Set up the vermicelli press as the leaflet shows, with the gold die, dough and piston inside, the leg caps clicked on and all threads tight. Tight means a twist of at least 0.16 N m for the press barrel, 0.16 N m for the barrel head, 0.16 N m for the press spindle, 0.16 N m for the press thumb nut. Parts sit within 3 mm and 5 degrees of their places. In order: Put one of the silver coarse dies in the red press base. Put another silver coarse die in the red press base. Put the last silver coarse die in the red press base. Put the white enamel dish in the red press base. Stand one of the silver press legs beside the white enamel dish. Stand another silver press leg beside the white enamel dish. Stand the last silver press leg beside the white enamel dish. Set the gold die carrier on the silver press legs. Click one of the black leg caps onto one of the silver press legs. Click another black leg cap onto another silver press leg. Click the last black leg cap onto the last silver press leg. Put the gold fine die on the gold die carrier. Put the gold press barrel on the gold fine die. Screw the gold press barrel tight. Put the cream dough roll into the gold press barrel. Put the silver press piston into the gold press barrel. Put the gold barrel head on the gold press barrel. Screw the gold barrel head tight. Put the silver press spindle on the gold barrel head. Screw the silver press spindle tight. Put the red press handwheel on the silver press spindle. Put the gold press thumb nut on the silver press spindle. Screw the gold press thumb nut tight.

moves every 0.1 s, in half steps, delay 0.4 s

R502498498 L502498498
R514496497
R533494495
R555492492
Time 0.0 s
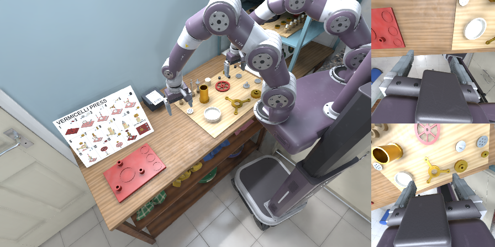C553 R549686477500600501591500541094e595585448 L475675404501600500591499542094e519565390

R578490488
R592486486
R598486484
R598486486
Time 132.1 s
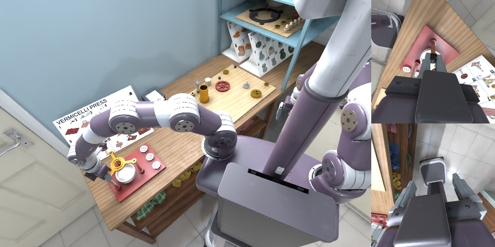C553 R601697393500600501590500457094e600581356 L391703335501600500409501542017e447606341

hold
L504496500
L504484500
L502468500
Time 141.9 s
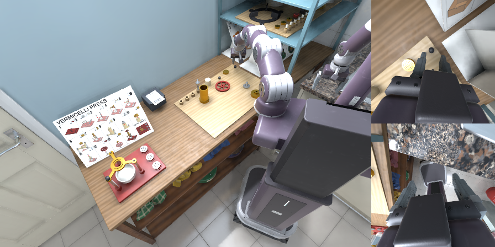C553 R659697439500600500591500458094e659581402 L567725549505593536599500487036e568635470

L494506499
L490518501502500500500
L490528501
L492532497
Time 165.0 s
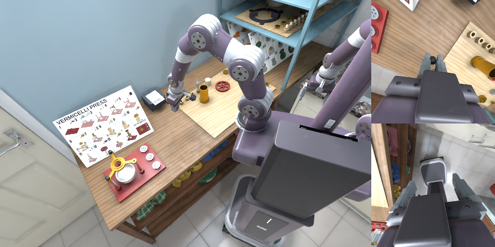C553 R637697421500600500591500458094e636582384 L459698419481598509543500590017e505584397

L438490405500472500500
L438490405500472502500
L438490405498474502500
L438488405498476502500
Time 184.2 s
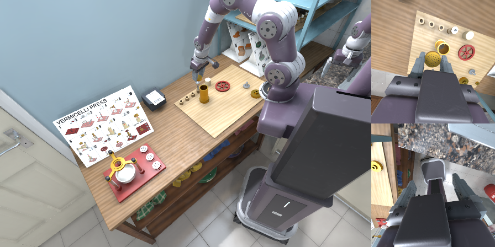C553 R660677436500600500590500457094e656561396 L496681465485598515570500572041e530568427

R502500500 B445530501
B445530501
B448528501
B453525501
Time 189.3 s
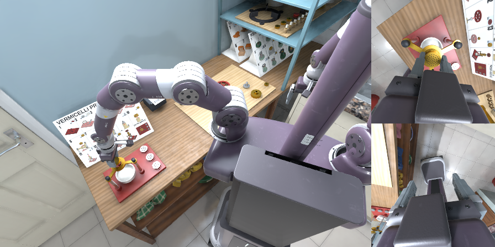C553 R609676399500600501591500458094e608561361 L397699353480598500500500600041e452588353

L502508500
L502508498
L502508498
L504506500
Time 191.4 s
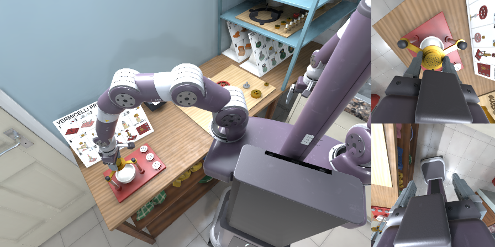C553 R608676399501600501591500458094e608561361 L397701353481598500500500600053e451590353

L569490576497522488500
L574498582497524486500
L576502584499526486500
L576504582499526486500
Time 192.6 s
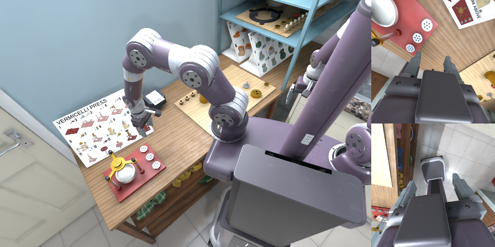C553 R609676399501600500591500458094e608561361 L435696396500600499534501594060e466578381

L572504582502492498503
L572504582502492498500
L572504582502490498500
L572504582502490500500
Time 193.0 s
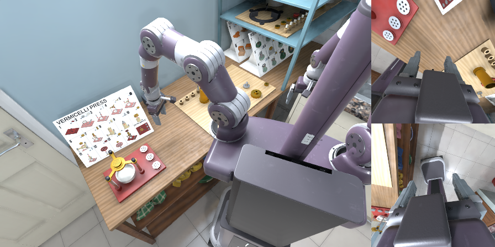C553 R609676399501600500591500458094e608561361 L453697416500600499527501596066e475578394

L572502582502490500503
L572504582502492498500
L572504582502492498500
L572504582502490498500
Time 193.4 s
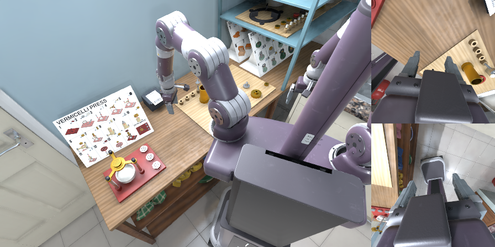C553 R609676399501600500591500458094e608561361 L466698432500600499521501598066e485580405

L572504582502490498500
L572502582502490498500
L572504580502492498503
L570508578502492498500
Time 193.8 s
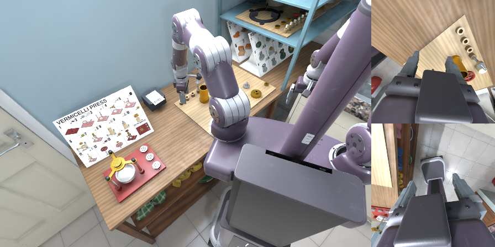C553 R609676399500600500591500458094e608561361 L483700452500600499514501599069e496584415

L567514575502492500500
L550520558502492500500
L532522536
L516516516
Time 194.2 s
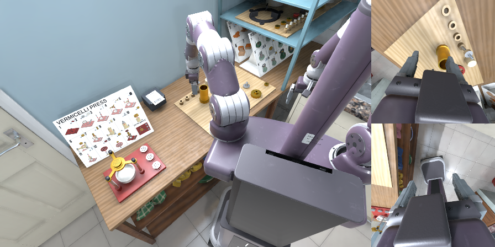C553 R609676399500600500591500458094e608561361 L498701470501600499507501600072e506591423

L506506503
hold
hold
hold
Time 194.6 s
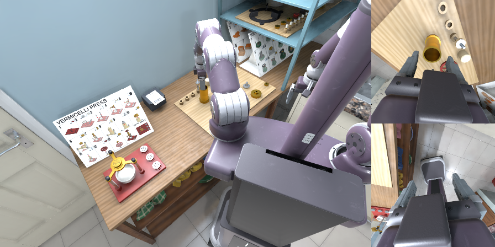C553 R609676399500600500591500458094e608561361 L504706477500600499504501600072e511599428

hold
hold
L500498496
hold
hold
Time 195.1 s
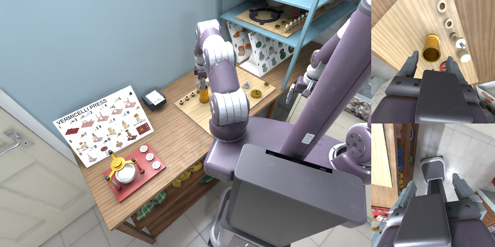C553 R609676399500600500591500458094e608561361 L504706477501600500505500600072e511600428

L503512492
L505528488502498500500
L505540492
L502542496
L500538496
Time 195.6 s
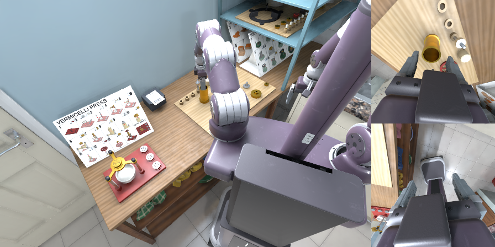C553 R609676399500600500591500458094e608561361 L504707476501600499504500600072e511600428

L500526496
L500512496
hold
hold
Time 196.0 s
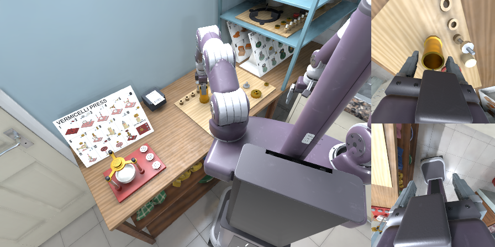C553 R609676399500600500591500458094e608561361 L505716475501600500504500600072e511607429

L500498498500500500470
hold
hold
hold
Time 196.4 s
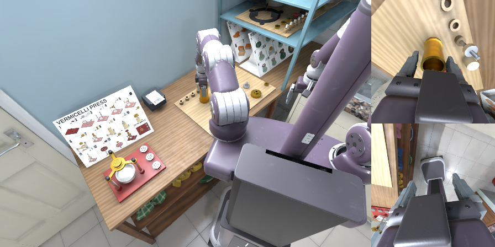C553 R609676399500600500591500458094e608561361 L505718475501600500504500600069e511609429

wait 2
L497480494502498500500
L490462485502494500500
L473448465500482500500
L456446443500470500500
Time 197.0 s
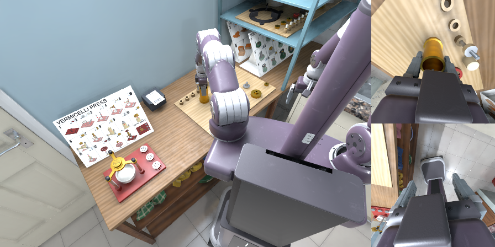C553 R609676399500600500591500458094e608561361 L505718475501600500504500600054e511609429

L443454430500464502500
L437464425498462502500
L435470425498462500500
L435472425500464500500
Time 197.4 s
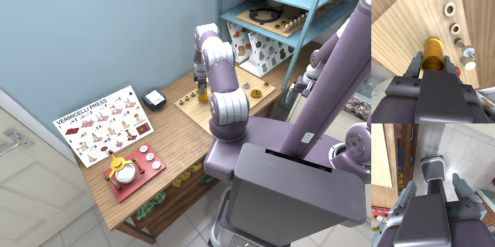C553 R609676399500600500591500458094e608561361 L500711470501600501494499600054e507597425

L438472421500464500500
L438472421498462500500
L438470423498462500500
L436472423498464502500
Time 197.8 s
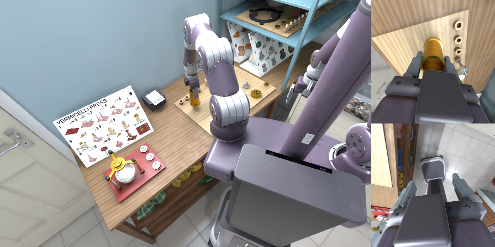C553 R609676399500600500591500458094e608561361 L485704453500600501463499593054e498587417

L436472423500464502500
L436472423500462500500
L438472423498462500500
L436472423498462502500
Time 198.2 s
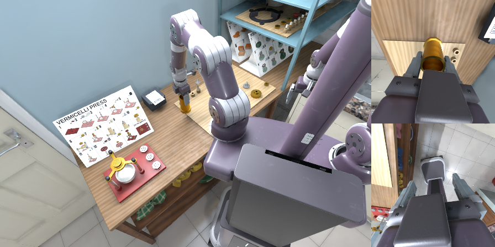C553 R609676399500600500591500458094e608561361 L471699436500600501439499579054e489580407

L436472423500464502500
L436472423500464500500
L436470421500462500500
L436472421498462502500
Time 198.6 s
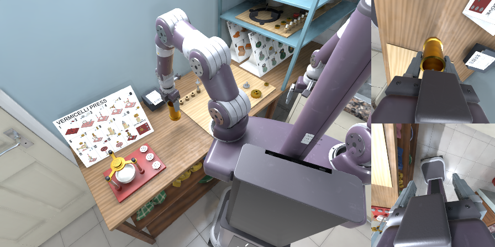C553 R609676399500600500591500458094e608561361 L459694422500600500421500562054e480575396

L438472423498464502500
L436472423500464502500
L436472423500462500500
L436472423500462500500
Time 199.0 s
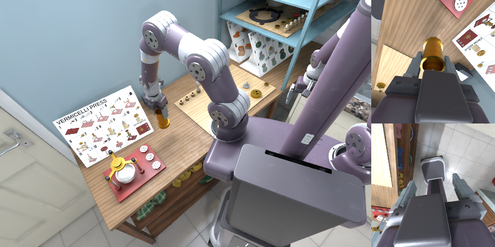C553 R609676399500600500591500458094e608561361 L443688404500600500406500534054e474571384

L436470423500462502500
L436470423498464502500
L436472423498464502500
L438472423500464502500
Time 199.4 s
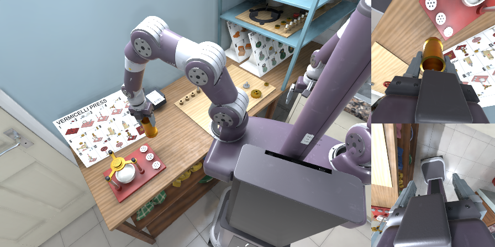C553 R609676399500600500591500458094e608561361 L431684390500600500401500511054e468570373

L436474423500462502500
L436476423498462502500
L437482425498464502500
L443490430500468502500
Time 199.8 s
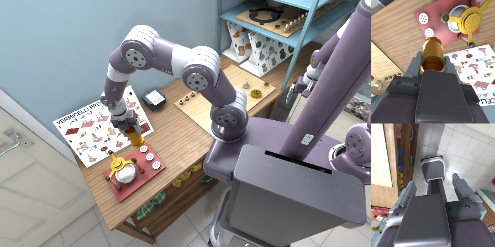C553 R609676399500600500591500458094e608561361 L417679374500600500401500483054e463571363

L459502447500478502500
L477512469500488502500
L489508487
hold
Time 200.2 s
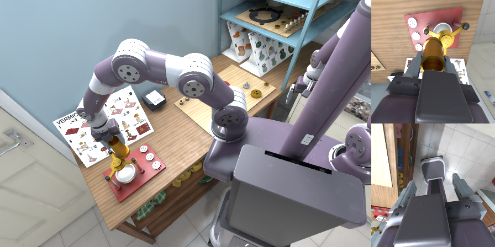C553 R609676399500600500591500458094e608561361 L403675358501600500410500457054e457577355

hold
hold
hold
hold
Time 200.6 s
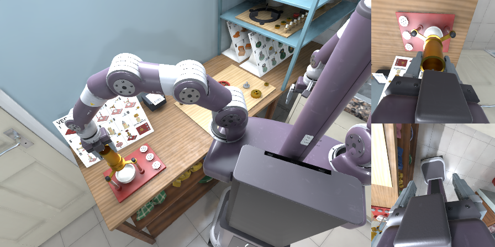C553 R608676399500600501591500458094e608561361 L398678352500600500413500450054e455580353

hold
L504494502
hold
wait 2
L502496498
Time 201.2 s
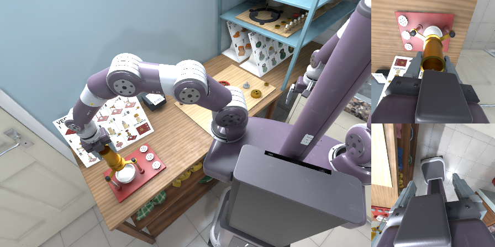C553 R608676399501600501591500458094e608561361 L398678352500600500413500450054e455580353

L502500500
L502504500
L502506500
L502508500
L504506500500500498500
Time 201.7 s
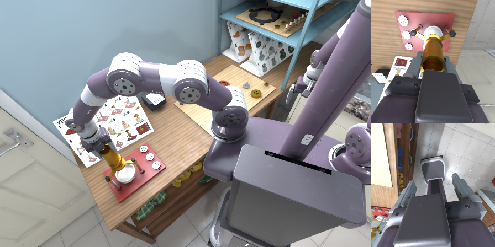C553 R609676399500600501591500458094e608561361 L398678353500600500413500450054e455580353

L504506500
L502506500
L502506500
L504506500
